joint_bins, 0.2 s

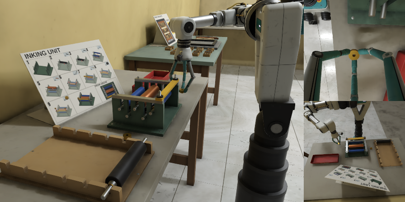R joints 81 87 -83 127 -95 85 -107, 350 -335 50, 0 0 -100, 85 -53 0, 22, tips 0 -18 199, 15 9 199, -15 9 199. Torso joints 279. Camera 179 836 457, 24 -90 -37, -97 -26 0

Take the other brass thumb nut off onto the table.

123 126 125 125 123 123 131 11 128 128 128 128 128 128 128 128 128 128
